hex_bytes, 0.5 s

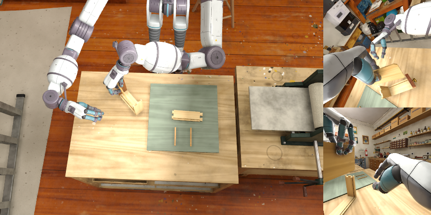R -360 1460 515, 77 63 8, 49 -50 -71, 15, tips 22 40 153, 30 76 155, 6 76 154. L -243 1342 613, 11 99 2, 71 -10 69, 1, tips 21 -43 154, 30 -61 154, 6 -68 154. Base. Camera 1636, -2 94 35, 100 2 0

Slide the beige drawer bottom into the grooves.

8087F97F5800800800DF88008008008008008008008008008167F88687EE8127F9FFF800800800800800800800800800800800800
